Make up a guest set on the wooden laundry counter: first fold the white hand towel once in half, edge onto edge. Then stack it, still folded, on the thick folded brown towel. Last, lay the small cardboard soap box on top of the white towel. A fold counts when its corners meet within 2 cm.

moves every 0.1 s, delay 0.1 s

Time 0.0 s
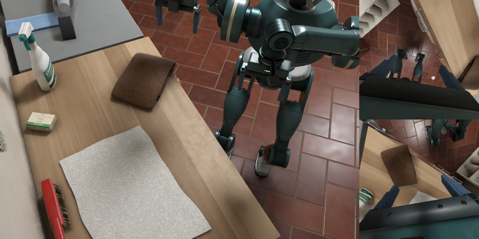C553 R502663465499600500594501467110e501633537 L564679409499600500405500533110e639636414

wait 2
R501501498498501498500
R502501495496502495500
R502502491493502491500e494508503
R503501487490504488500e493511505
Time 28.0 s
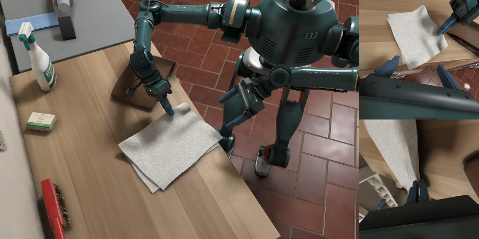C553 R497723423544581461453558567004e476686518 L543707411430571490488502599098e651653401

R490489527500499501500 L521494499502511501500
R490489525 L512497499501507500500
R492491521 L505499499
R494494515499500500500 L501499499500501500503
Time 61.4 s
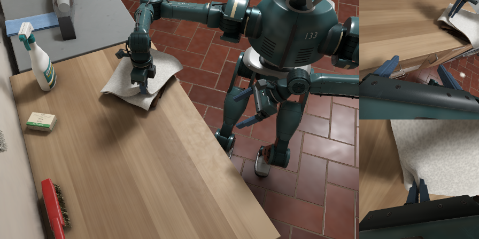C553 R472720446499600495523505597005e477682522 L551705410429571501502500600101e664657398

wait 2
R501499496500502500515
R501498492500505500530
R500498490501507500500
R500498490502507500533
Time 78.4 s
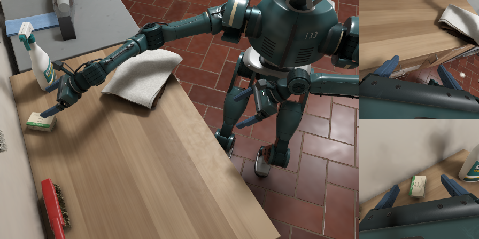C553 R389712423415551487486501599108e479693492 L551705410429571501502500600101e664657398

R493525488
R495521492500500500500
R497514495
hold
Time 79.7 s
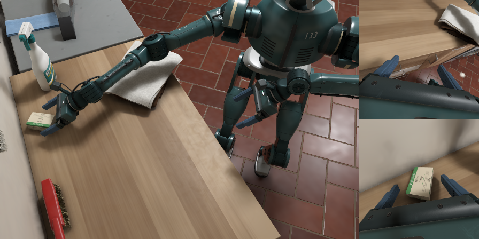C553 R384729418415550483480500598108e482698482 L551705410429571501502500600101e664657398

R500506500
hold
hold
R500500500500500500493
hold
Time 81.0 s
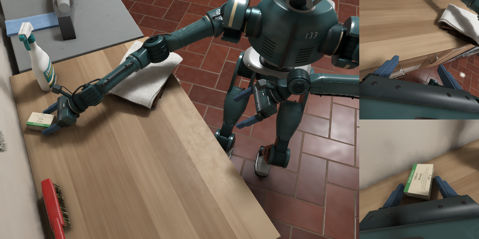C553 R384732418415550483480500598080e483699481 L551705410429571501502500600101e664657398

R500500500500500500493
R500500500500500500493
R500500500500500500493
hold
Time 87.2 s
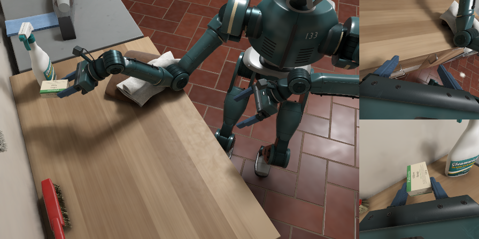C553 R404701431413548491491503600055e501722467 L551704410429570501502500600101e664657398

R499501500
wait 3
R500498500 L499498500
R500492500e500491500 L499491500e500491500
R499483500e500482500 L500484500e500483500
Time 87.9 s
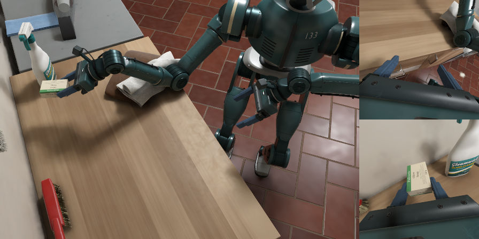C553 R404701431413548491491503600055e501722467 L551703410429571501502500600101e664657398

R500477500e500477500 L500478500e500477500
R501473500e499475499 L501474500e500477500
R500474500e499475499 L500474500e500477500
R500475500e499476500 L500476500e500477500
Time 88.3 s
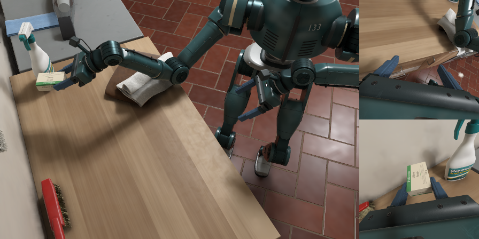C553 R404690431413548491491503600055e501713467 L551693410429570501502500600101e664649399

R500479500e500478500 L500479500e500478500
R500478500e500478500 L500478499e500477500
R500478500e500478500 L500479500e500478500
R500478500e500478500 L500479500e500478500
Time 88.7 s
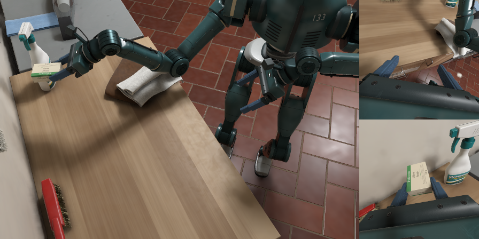C553 R404681431413548491491503600055e501703467 L551683410429571501502500600101e664639399

R500479500e500478500 L500479500e500478500
R500479500e500479500 L500479500e500478500
R500480500e500480500 L500480500e500479500
R500481500e500480501 L500482500e500480500
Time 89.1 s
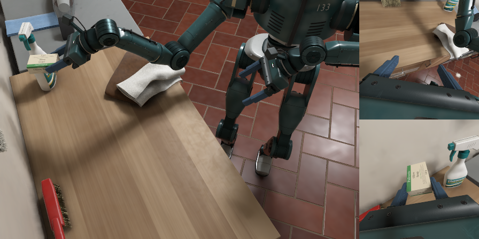C553 R404672431413548491491503600055e501694467 L551674410429571501502500600101e664630399

R500486500e502483502 L500486500e500482499
R500493500 L500493500e500489499
hold
hold
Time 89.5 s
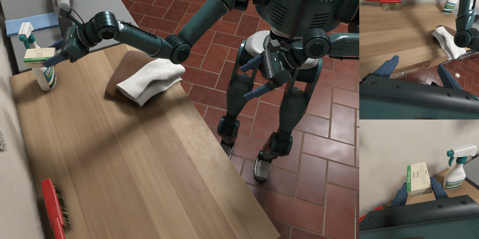C553 R404667431413548491491503600055e501687467 L551669410429571501502500600101e664622398

L500499500
hold
hold
R501499499
R502498496
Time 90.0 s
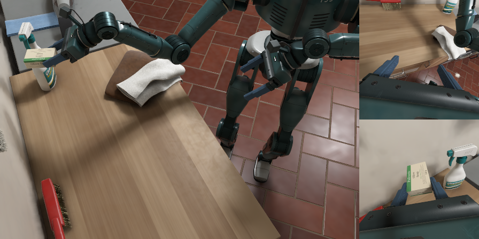C553 R404667431413548491491503600055e501687467 L551669410429571501502500600101e664622398

R504495492500499500500e498497500
R506493486500498500500e496495500
R507491481500497500500e495493500
R510491476500496500500e495492499
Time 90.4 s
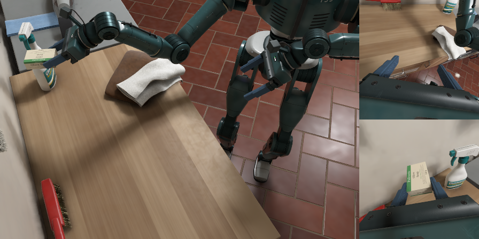C553 R405665428413548490490503599055e501686467 L551669410429571501502500600101e664622398

R514490472500496500500e494490499
R517490468500496500500e494489498
R519493465501495500500e494488498
R522496462500494500500e494489499
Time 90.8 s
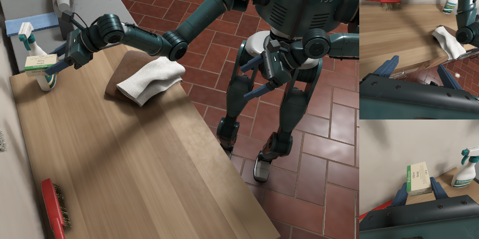C553 R411661416413548486485503599055e498682466 L551669410429571501502500600101e664622398

R525501461500495499500e494489499
R527505462500495499500e495490499
R527512464501495500500e495492501
R527518467500496500500e494493503
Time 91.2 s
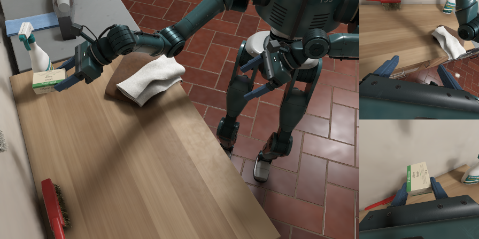C553 R421661400415549480478502598055e496678466 L551669410429571501502500600101e664622398

R527526471500497499500e494495504
R525531476e494496505
R521536483501499500500e494498508
R517540490501501500500e494498508
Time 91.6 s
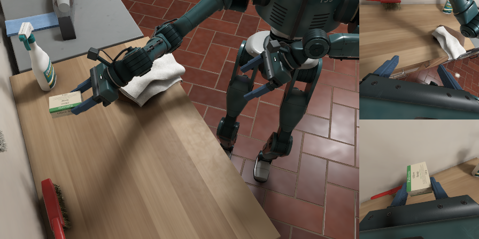C553 R431670389416549477474502597055e494675467 L551669410429571501502500600101e664622398

R514543497501503499500e494498508
R510544504500504499500e493498508
R506545510500505499500e493498510
R502543515501506499500e493497510
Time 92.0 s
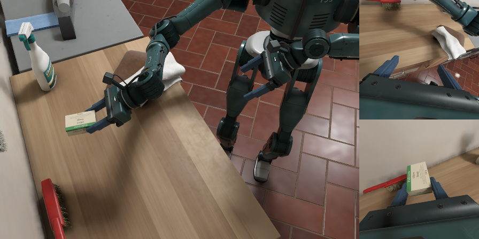C553 R438689386415549480478501597055e491675471 L551669410429571501502500600101e664622398

R499540518501507499500e494497508
R498536520500507500500e494497508
R496531521500507500500e495497508
R496527521501506499500e496497507
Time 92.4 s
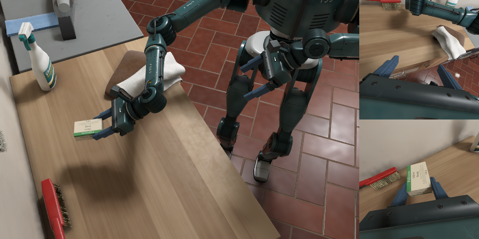C553 R438706394414549488487501599055e489674475 L551669410429571501502500600101e664622398

R495522520501506499500e496497506
R496517517500505500500e497498505
R497512513500504500500e498499504
R498508508e498498502
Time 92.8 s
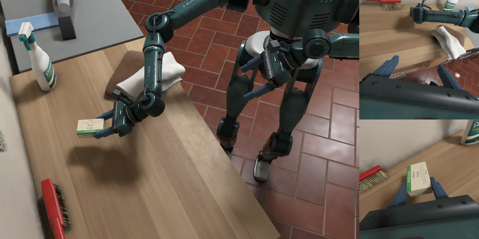C553 R436716402413550496495500600055e487673478 L551669410429571501502500600101e664622398

Re499500501
hold
hold
hold
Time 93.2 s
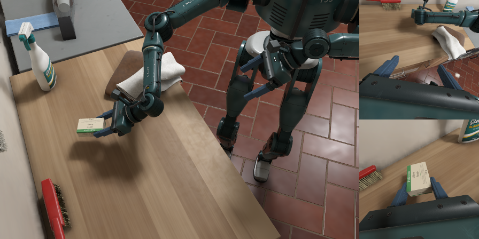C553 R435718404414550497497500600055e486672478 L551669410429571501502500600101e664622398

R500507500500500500490
R500516500
R501522500
R501523500
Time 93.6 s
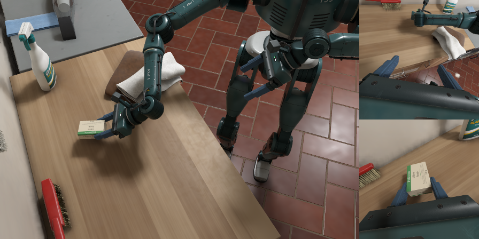C553 R435722404414550497497500600055e487674478 L551669410429571501502500600101e664622398

R500521500
R500515500
R500510500
R501507500500500500527
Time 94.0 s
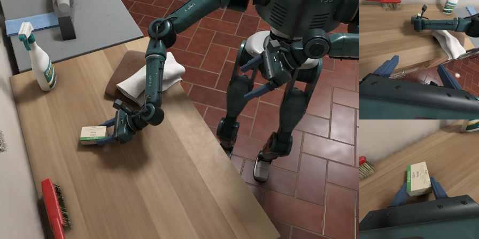C553 R435730404414550497497500600055e490677476 L551669410429571501502500600101e664622398

R500504500
hold
hold
hold
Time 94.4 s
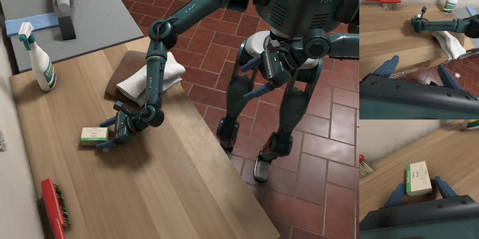C553 R435731404413550497497500600082e490678476 L551669410429571501502500600101e664622398

hold
R500499500
R501492500
R502484500
R504475500
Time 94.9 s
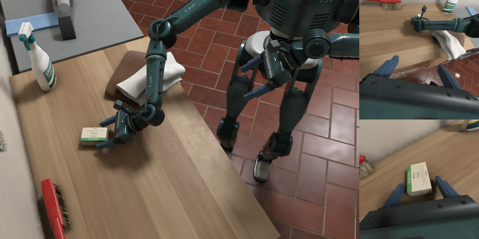C553 R436729404414550497497500600082e490678476 L551669410429571501502500600101e664622398

R504470501
R503473501
R503480500
R502490500
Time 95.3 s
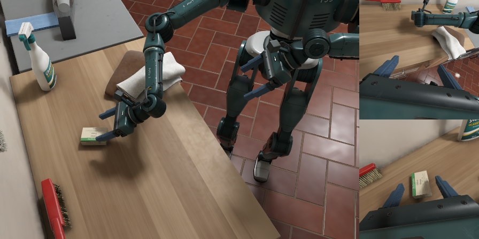C553 R437718404414550497497500600082e487674478 L551669410429571501502500600101e664622398

R500496500
hold
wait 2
R500500501499501500500
R499499503497502499500e498497503
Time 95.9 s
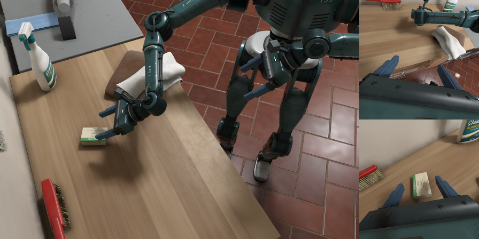C553 R437717404414550497497500600082e486673479 L551669410429571501502500600101e664622398

R498497507493505497500
R497495511489508495500e493491511
R498494516485510493500e490488516
R498491519482513491500e489487519
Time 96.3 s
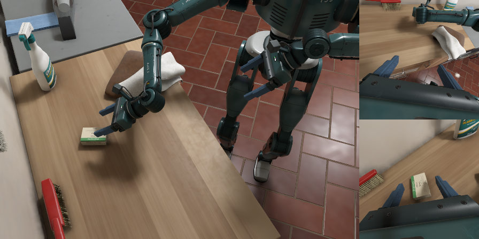C553 R437715407415553498504510599082e485671481 L551669410429571501502500600101e664622398

R499490523480516489500e488484524
R501488526478518488500e488483528
R504487530476521487500e489483532
R508486533475524486500e491483536
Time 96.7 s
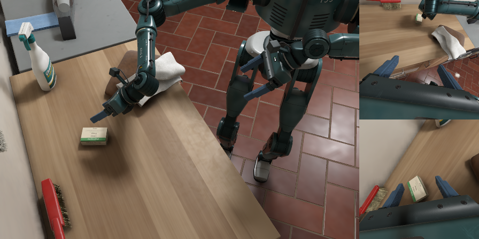C553 R436711416424565498528535589082e480664491 L551670410429571501502500600101e664623398

R512485536475526485500e493482538
R517484538475528484500e495481541
R521484540476530484500e497479542
R526484542478531483500e500480543
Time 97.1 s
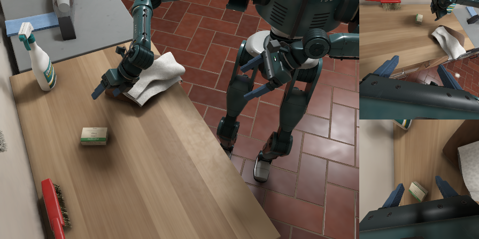C553 R441705431438579497565553555082e476657507 L551669410429570501502500600101e664622398

R531485543480532482500e504483544
R535486543482533482500e507484544
R538487542485532483500
R540488541488531484500
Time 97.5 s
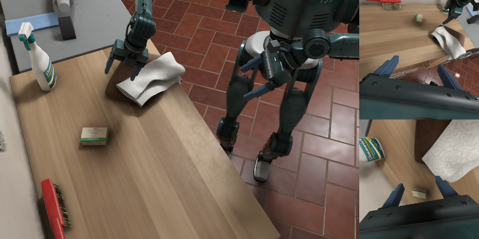C553 R452699446455589496589545509082e478649526 L551669410429571501502500600101e664622398

R542490539490531484500
R542491537492529485500
R541492534495527486500e516494532
R538494531497524487500e516496529
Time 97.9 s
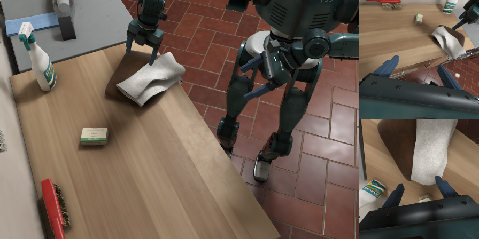C553 R471694465476597495588520457082e484643543 L551669410429571501502500600101e664622398

R534495526498521488500e515497525
R530496522499518490500e513498520 L500500500
R525498518500515492500
R520499514500511494500
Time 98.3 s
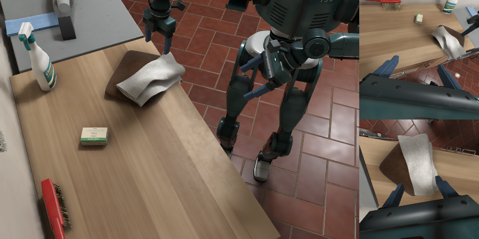C553 R484692475489599496574505433082e490642554 L551669410429571501502500600101e664622398

R513499509500507496500
R506499504500504498500
hold
hold
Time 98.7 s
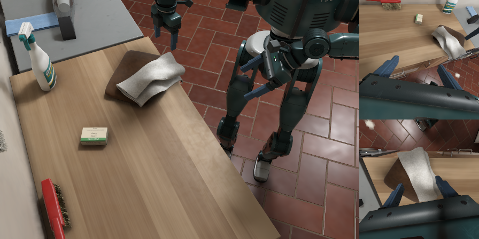C553 R491691481496600496563500423082e493642558 L551669410429571501502500600101e664622398

hold
R500502500501500500500
R501506498503500500500
R501512496505500500500e489506485
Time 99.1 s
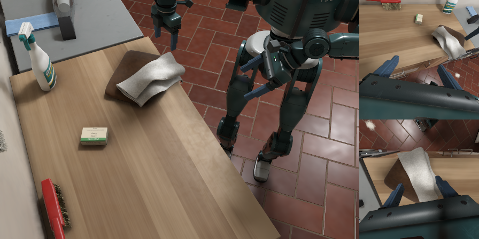C553 R491692481496600498563501422082e493642557 L551669410429571501502500600101e664622398

R501518493508499501500e484508480
R502523492510499502500e480510470
R503527491513499504500e478510463
R503528489514499507500e477508457
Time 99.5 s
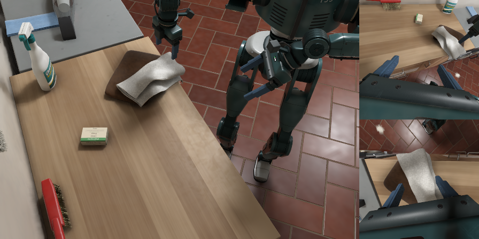C553 R492700478494599510563512423082e487645549 L551669410429571501502500600101e664622398

R503530490514498509500e480510453
R502527489513497512500e483512451
R502525490513496514500e487511449 Le500500500
R502521489511495515500e490508449
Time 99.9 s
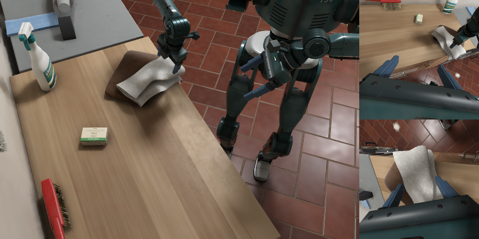C553 R493712473479593529562536430082e479649529 L551669410429571501502500600101e664622398

R500516489508494515500e495505454
R500513491506494513500e498505462
R500509492504495511500e499504471
R500505494502497508500e501503478
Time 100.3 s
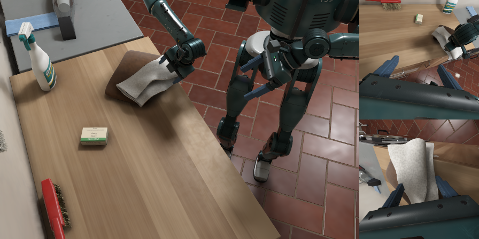C553 R493719469458583537558556441082e476652510 L551669410429571501502500600101e664622398

R500503496501498505500
hold
hold
hold
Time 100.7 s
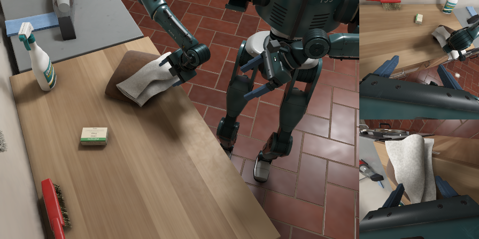C553 R493720468452579537555560443082e476653504 L551669410429571501502500600101e664622398

R500501500500500500492
R499503501
R497506503500500500486
R496508504
R496509504500500500497
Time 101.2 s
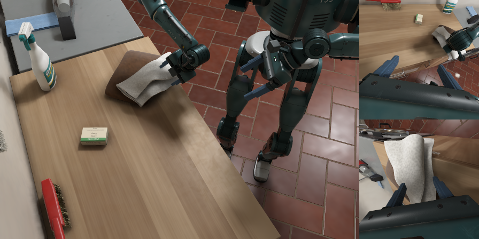C553 R493721468452579537555560443065e476653505 L551669410429571501502500600101e664622398

R496508504
R496507504
R497505504
R497504503
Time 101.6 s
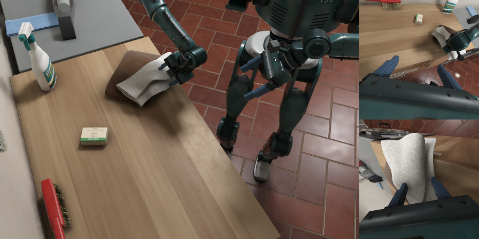C553 R491724470452579537555560443062e476654506 L551669410429571501502500600101e664622398

hold
R499501501500500500497
hold
hold
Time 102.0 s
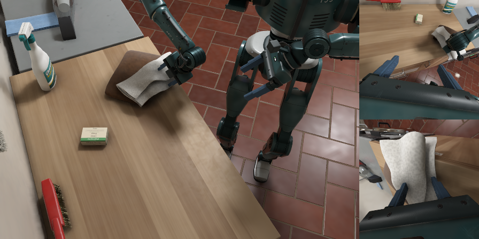C553 R490725471452579537555561443059e476654507 L551669410429571501502500600101e664622398

hold
hold
R500499500499500499496
R499499501498500498491
R499498501497500497500
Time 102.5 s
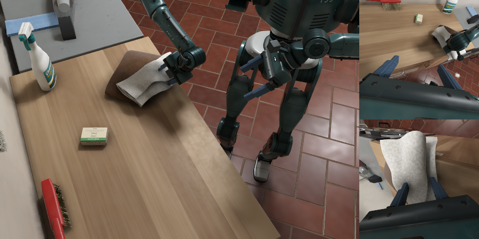C553 R490725471452580537556560443055e476654508 L551669410429571501502500600101e664623398

R499498501497500497493
R498498502497500497500
R498498501497500498497
R498498501497500497500
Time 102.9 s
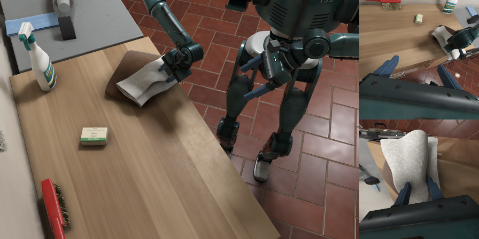C553 R490724471455582534558556441043e476653512 L551669410429571501502500600101e664623398

R499498501496500496494
R499498502496500496500
R499498502496500496497
R498499501496500496500
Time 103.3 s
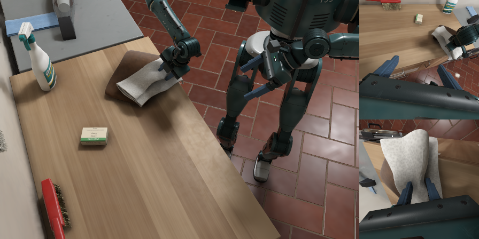C553 R489723472459587529561549438034e476652518 L551669410429571501502500600101e664623398

R498499501497500497500
hold
hold
R500500500
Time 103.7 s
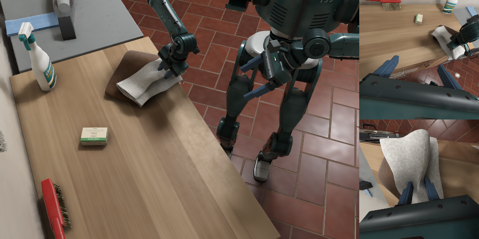C553 R489723473463589526562544436032e477651523 L551669410429571501502500600101e664623398

hold
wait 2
R499500501498500498496
R499499501497500497490
R498498502496500496490
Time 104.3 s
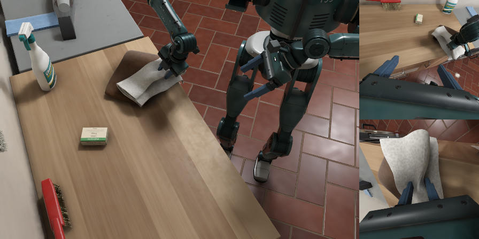C553 R489723472463589525563544436032e477651524 L551669410429571501502500600101e664623398

R498498501496500496496
R498499501496500496500
R499499502496500497496
R498498502496500497500
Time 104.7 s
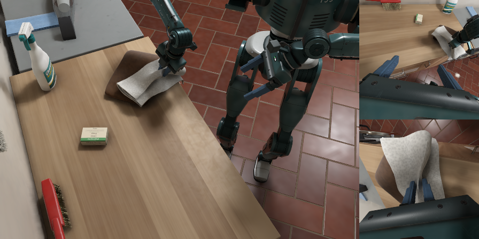C553 R488722473468593520565537433018e479650530 L551669410429571501502500600101e664623398

R498498502497500497497
R498499502497500497500
R498499501497500497497
R499498501
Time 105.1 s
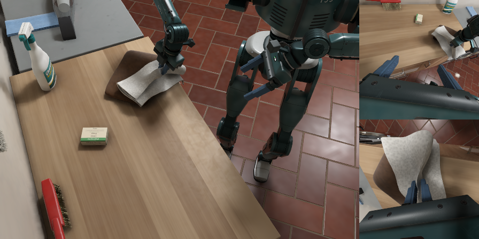C553 R487721474473595515566530431012e480649535 L551669410429571501502500600101e664623398

R499498501498500498500
R499499501
hold
hold
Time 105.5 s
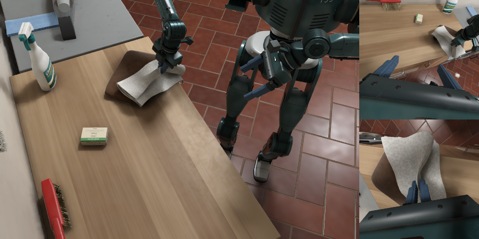C553 R487720474476596512567526431008e482649538 L551669410429571501502500600101e664623398

hold
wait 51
R499495501
R498490502501500499500
R497486504501501498500
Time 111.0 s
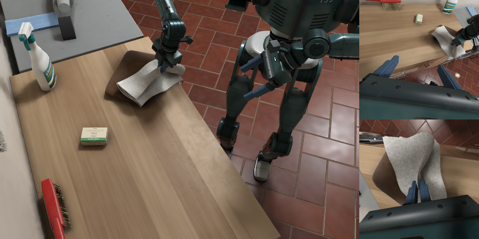C553 R486719475476596512567526431008e482649539 L551669410429571501502500600101e664623398

R495485505500501498495
R493485507499500496500
R492486508498500495500
R491488510496501494500
